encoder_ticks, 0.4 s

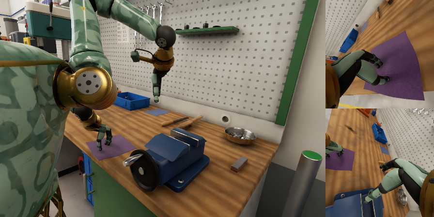R joints 154 -19 -78 133 -108 71 72, 277 -322 1132, 0 0 -100, 100 0 0, 81, tips 13 -10 103, 18 89 104, 3 90 105. L joints 92 -16 59 88 50 63 -76, 363 -118 893, 1 3 -100, -94 34 0, 36, tips 13 -16 104, 18 -64 105, 4 -64 105. Torso joints 747. Camera -299 -312 1254, 96 -6 -27, -4 -100 6
3802,1836,1162,3556,823,2857,2865,81,13,-10,103,18,89,104,3,90,105,3089,1870,2718,3045,2618,2760,1181,36,13,-16,104,18,-64,105,4,-64,105,747

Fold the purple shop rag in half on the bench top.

3802,1835,1162,3556,823,2857,2866,81,13,-10,103,18,89,104,3,90,105,3059,1861,2745,3085,2602,2851,1230,36,13,-15,104,18,-62,105,4,-63,105,747
